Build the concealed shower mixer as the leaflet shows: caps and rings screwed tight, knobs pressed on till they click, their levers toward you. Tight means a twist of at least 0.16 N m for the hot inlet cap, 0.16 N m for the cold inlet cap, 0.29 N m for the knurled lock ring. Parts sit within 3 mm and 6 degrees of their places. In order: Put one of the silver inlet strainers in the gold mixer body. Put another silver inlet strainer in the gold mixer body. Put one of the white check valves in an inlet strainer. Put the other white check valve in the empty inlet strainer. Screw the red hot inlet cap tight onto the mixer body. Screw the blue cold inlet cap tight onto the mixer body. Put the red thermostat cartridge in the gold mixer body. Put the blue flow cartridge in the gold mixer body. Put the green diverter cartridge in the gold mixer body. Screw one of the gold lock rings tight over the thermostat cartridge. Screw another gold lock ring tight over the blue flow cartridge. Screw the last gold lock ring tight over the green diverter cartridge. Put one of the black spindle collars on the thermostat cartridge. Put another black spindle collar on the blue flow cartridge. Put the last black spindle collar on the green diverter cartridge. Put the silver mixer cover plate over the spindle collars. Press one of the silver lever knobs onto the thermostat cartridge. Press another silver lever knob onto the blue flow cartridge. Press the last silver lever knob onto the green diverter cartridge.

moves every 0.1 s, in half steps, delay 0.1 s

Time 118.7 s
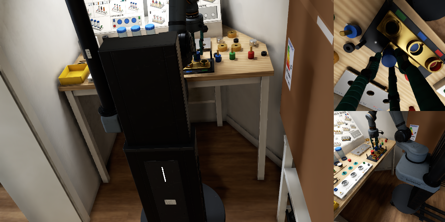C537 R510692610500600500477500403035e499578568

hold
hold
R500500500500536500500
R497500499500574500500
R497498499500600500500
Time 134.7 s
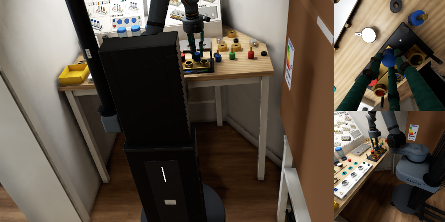C537 R510694610500600499597500474039e487580574

R500500500
R502496499
R502486499
R503476498
R512462497
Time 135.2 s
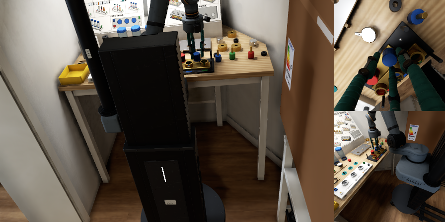C537 R510692610500600500596500474045e486578572

R527454497500502500500
R554466495500506500500
R579482493500508500500
R600494491501510502500
R609496490500510500500
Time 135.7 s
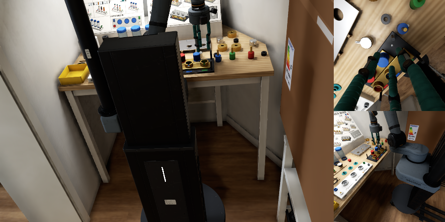C537 R523683608500600500595500469045e495578569

R608498489500510500500
R603500489500512500500
R606500490500512500500
R610502492502510499500
R610504492502510499500
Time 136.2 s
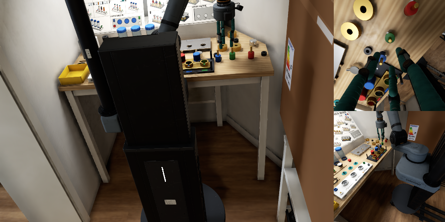C537 R553683606499600499591501459045e516586570

R607504491501510497500
R592506494501510497500
R572508496502508499500
R542510498502504499500
R520508501
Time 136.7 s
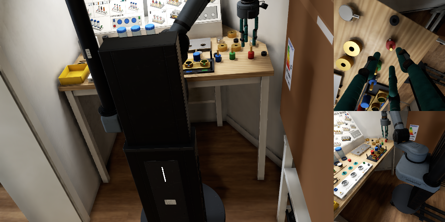C537 R577685604499600499588501452045e532597570

hold
hold
hold
hold
R500510500
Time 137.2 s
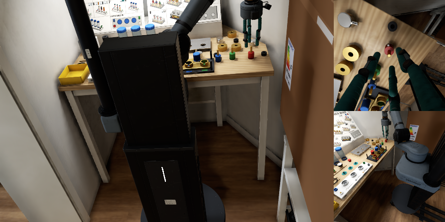C537 R578685604500600500588500452045e533597570

R501520502
R502534503
R502542503
R501544502
R498538501
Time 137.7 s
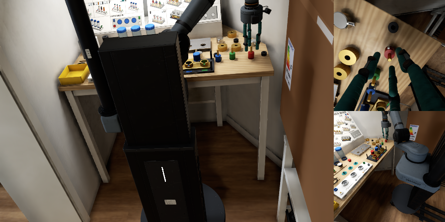C537 R578693605500600500588500452045e534601572

R500526500
R500514500
hold
hold
hold
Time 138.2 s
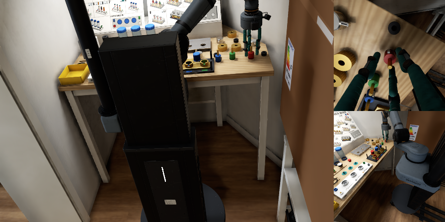C537 R578698605500600500588500452045e534603573

R500500500500500500479
R500502500
hold
hold
hold
hold
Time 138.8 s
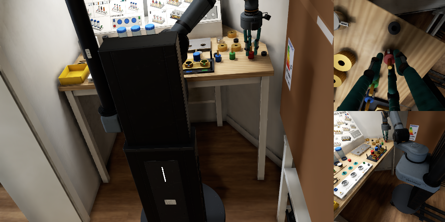C537 R578698605500600500588500452029e534603573

hold
R500500500500500500495
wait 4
R500488500
R500472500
R500450500
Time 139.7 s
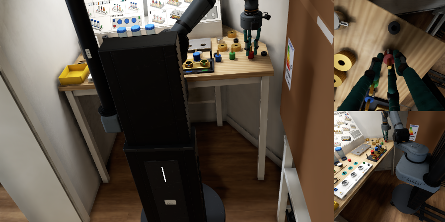C537 R578697605500600500588500452028e534601572

R497432499
R493426500500492500500
R483434499500480500500
R463456498498456501500
R443476497498432501500
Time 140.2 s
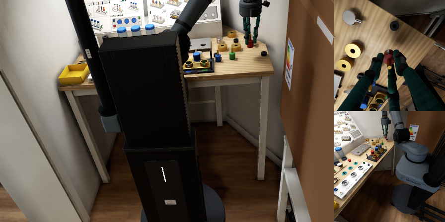C537 R576680605501600500592500462028e529592569

R428488497500416500500e454452485
R420494495500408500500
R419500494498404501500
R417502495498402501500
R418502496498402501500
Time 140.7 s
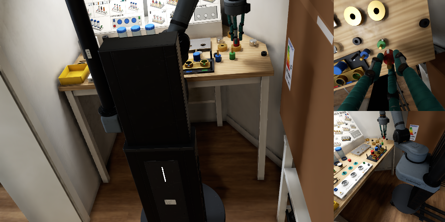C537 R556678604501600500590499543028e514581565

R419500494499402503500
R417498495498402504500
R418498496498404501500
R418500496498404501500
R419502494498402501500
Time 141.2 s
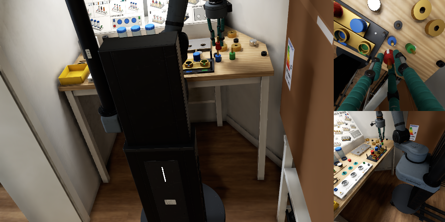C537 R533678602501600500520499598028e501574560

R420500495499402503500
R418498499499402503500
R418498499498402501500
R418500496498404501500
R420502495498404501500
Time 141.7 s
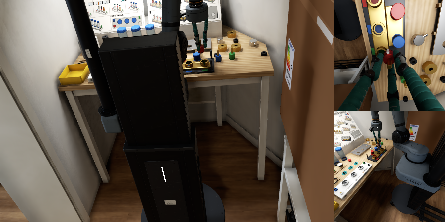C537 R511678601501600500434501575028e491571555

R420502495499402503500
R418502496499402503500
R418502496499404503500
R420504495498410501500
R429508494498420501500
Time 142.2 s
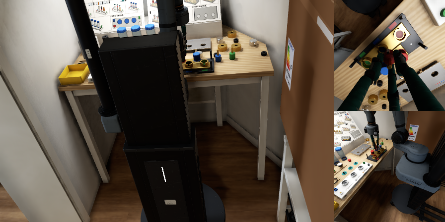C537 R489678600501600500400501493028e483569552

R449522495499442503500
R470536498501466502500
R488536501501484502500
R496524501
R500512500
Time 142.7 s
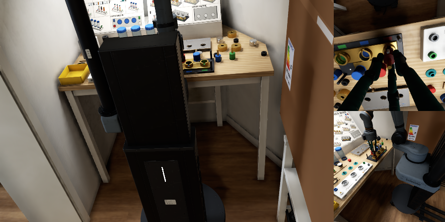C537 R479686599500600500411500455028e480570557

hold
hold
hold
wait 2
R500502500500502500500
R502504499500506500500
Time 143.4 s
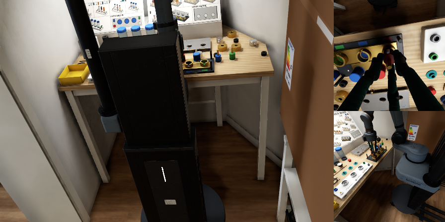C537 R479687599500600500410500456028e480571557

R502508499
R500510500
R500510500
R500510500
R500510500
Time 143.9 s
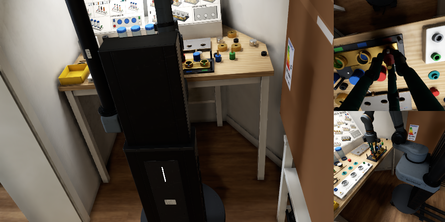C537 R479689599500600500409500458028e480571560

R500508500
R500510500
R500510500
R500510500
R500508500
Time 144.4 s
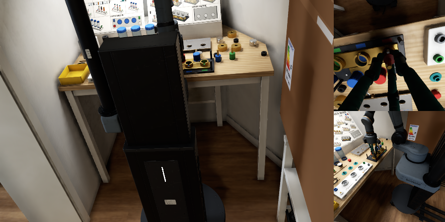C537 R479692599500600500409500458028e480572562

hold
R500500500
hold
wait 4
R500500500500500500515
R500500500498500501511
